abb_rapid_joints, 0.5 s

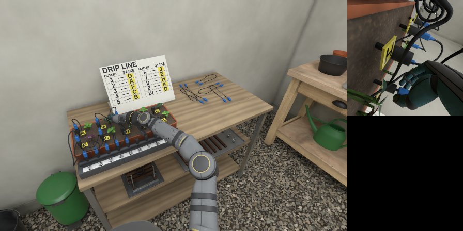R joints 40 66 76 67 -8 18 -125, 736 75 969, 92 2 -40, 5 99 16, 20, tips 13 23 104, 18 56 106, 4 56 106. Torso joints 419. Base. Camera -22 106 1544, 71 -32 -63, -40 -91 0
MoveAbsJ [40.1,66.2,76.1,67.0,-8.1,18.4,-124.6], vmax, fine, tool0;
g_MoveTo 19.9;
Set_thumb [13.1,23.1,104.2];
Set_index [17.7,55.6,105.8];
Set_middle [3.8,55.5,105.6];
Set_torso [418.6];
Set_base [0.0,0.0,0.0];

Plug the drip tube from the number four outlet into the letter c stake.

MoveAbsJ [40.8,67.7,79.9,64.8,-6.0,19.6,-123.8], vmax, fine, tool0;
Set_thumb [12.9,23.0,104.2];
Set_index [17.7,55.5,105.9];
Set_middle [3.8,55.4,105.6];
Set_base [0.1,0.0,0.0];
